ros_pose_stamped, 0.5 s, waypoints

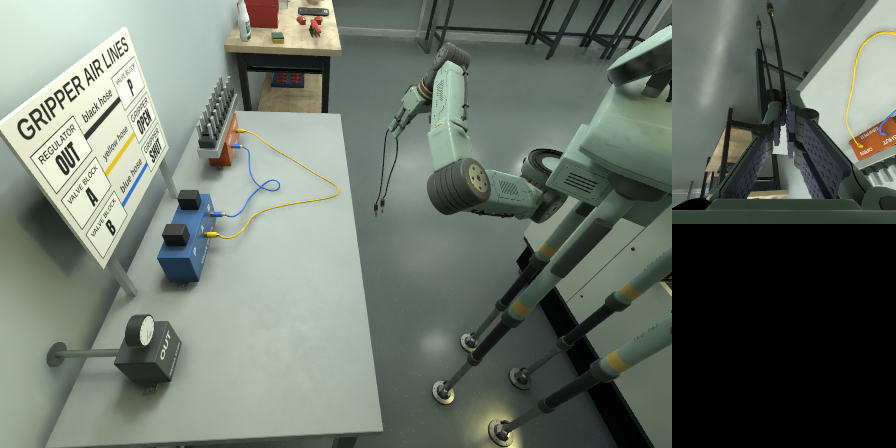R 654 26 1028, 42 2 -91, 29 95 15, 4. Base. Camera 246 875 1536, 41 -57 -71, -78 -63 6
pose: {position: {x: 0.6540, y: 0.0264, z: 1.0280}, orientation: {x: 0.159, y: 0.963, z: 0.045, w: 0.212}}
gripper: {position: 0.0042}
base: {forward: 0.0000, left: 0.0000, turn_left: 0.000}

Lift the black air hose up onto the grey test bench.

pose: {position: {x: 0.6541, y: 0.0265, z: 1.0326}, orientation: {x: 0.159, y: 0.963, z: 0.045, w: 0.212}}
gripper: {position: 0.0000}
base: {forward: 0.0002, left: 0.0000, turn_left: 0.000}
